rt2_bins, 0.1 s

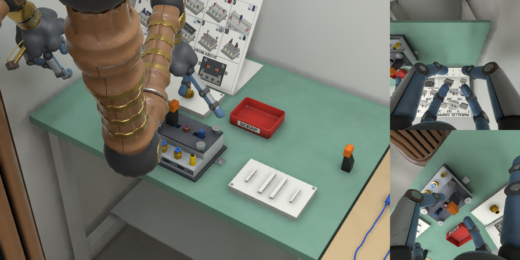R 518 55 143, 0 -1 -100, 99 14 0, 69, tips 0 -44 179, 145 0 159, 0 44 179, -146 0 158. L 380 305 221, 46 6 -88, -72 61 -33, 50, tips 0 35 179, 35 0 179, 0 -35 179, -34 0 179. Base. Camera -348 -800 1102, 56 50 -66, 67 -74 0

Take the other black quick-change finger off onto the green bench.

0 128 128 120 128 128 128 164 128 128 128 128 128 128 128 128 128 128 128 128 128 128 128 128 128 128 191 128 128 128 128 128 128 128 128 128 128 128 128 128 128 128
